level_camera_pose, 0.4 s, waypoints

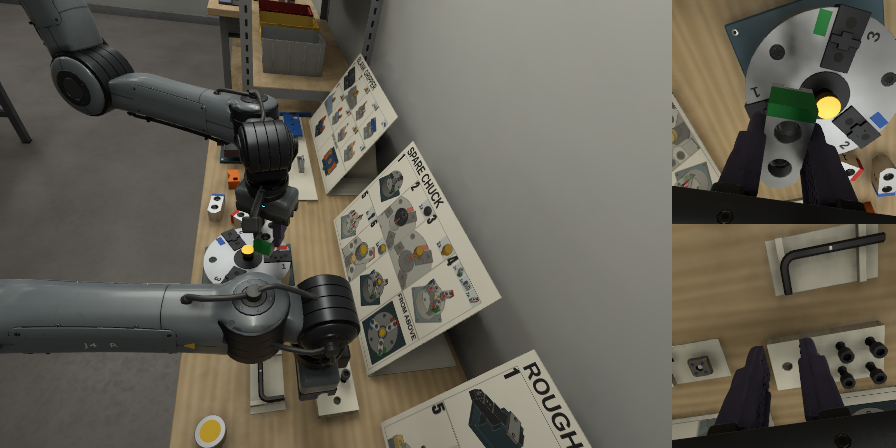R 39 552 201, 0 100 0, -18 0 98, 27. L -54 494 446, 3 100 8, -96 0 29, 31. Base. Camera 663, 11 70 70, 99 -15 0
R510638300500600500482500598027 L486623361503600508404500529031 B500500500

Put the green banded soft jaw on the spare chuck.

R510638300500600500482500598026 L472629349503600507406500533000
